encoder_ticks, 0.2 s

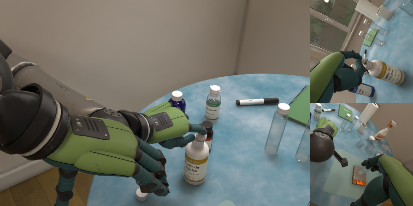R joints 58 14 -49 102 34 -96 39, 570 0 1051, 0 0 -100, 95 31 0, 96, tips 15 -12 123, 21 106 124, 4 106 125, -13 107 122, -28 104 102. L joints 51 23 -63 76 -7 -85 61, 692 243 890, 16 49 -86, -89 -29 -34, 0, tips 33 -78 95, 29 -110 121, 5 -41 64, -10 -37 59, -22 -37 54. Camera 608 -270 1389, 6 79 -61, 100 -7 0
2709,2211,1494,3205,2431,951,2490,96,15,-12,123,21,106,124,4,106,125,-13,107,122,-28,104,102,2631,2315,1334,2912,1967,1084,2746,0,33,-78,95,29,-110,121,5,-41,64,-10,-37,59,-22,-37,54

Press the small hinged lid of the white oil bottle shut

2710,2211,1494,3204,2431,951,2490,96,15,-12,123,21,106,124,4,106,125,-13,107,122,-28,104,102,2617,2342,1385,2946,2043,1098,2735,0,33,-78,95,29,-110,121,5,-40,64,-10,-38,58,-21,-38,55
